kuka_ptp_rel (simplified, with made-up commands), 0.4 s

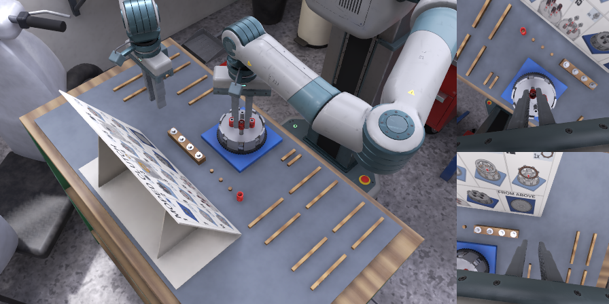R joints 83 35 -83 100 -96 94 -114, 615 -166 111, 0 0 -100, -2 -100 0, 26. L joints 82 23 -83 115 85 -97 136, 507 45 117, 0 0 -100, 71 -71 0, 16. Torso joints 730. Camera 976 531 909, -39 -45 -81, -75 66 -1

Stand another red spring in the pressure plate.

L: PTP_REL {A1 -0.57, A2 0.08, A3 -0.38, A4 0.15, A5 -0.72, A6 0.34, A7 0.05}
L: GRIP(8.7)
